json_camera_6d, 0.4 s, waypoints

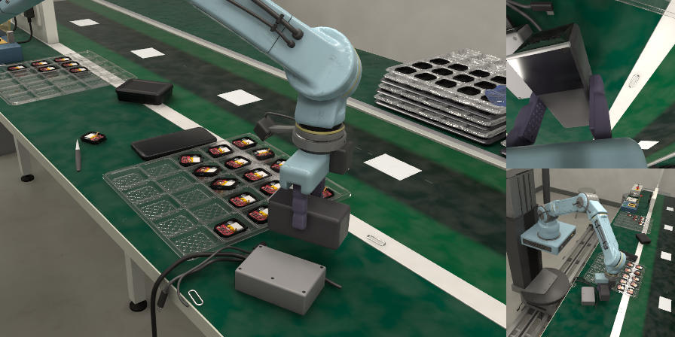R 86 46 780, 0 88 47, 47 -41 78, 47. Camera 484, 2 -88 -47
{"arm": {"position": [0.086, 0.046, 0.780], "rotation": [-0.884, -0.223, 0.411, 0.468, -0.412, 0.782], "gripper": 0.047}}

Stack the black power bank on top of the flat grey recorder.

{"arm": {"position": [0.057, 0.062, 0.732], "rotation": [-0.888, -0.228, 0.399, 0.459, -0.409, 0.788], "gripper": 0.037}}
